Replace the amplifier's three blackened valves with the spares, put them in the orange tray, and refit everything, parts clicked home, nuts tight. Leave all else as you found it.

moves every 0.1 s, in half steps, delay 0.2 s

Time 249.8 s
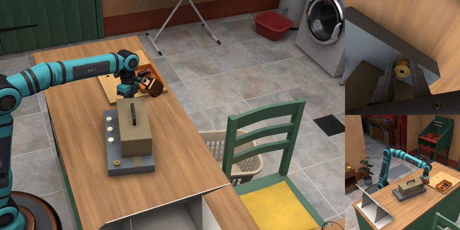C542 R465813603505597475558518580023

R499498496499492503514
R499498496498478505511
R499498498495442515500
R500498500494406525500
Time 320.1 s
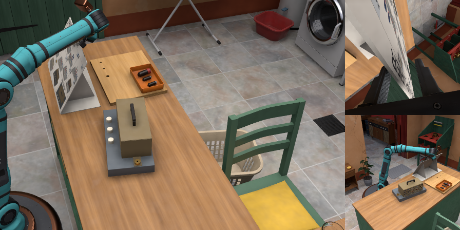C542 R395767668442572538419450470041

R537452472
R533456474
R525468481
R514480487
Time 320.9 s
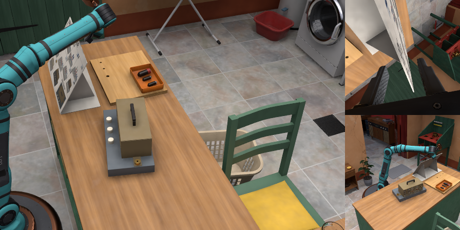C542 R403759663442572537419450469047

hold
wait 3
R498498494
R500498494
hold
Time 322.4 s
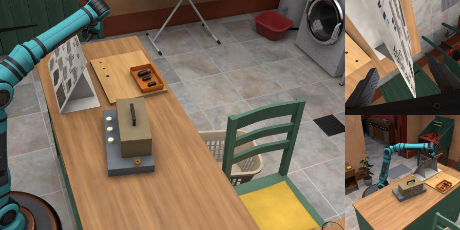C542 R401753654464590523408469476100

R487444432462502439500
R491456450471502453500
R496472470482500472500
hold
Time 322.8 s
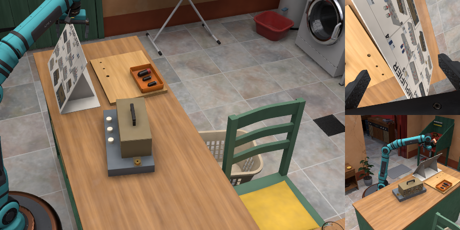C542 R399744643497600503402497481109

hold
hold
hold
hold
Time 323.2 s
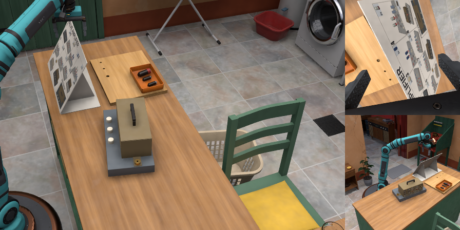C542 R399744642500600500402500480109

hold
hold
hold
hold
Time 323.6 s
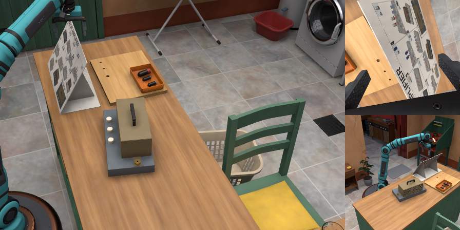C542 R399744642500600500402500480109

hold
hold
hold
hold
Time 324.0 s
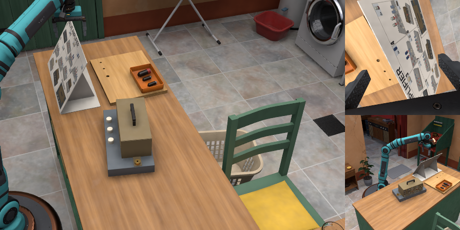C542 R399744642500600500402500480109

done
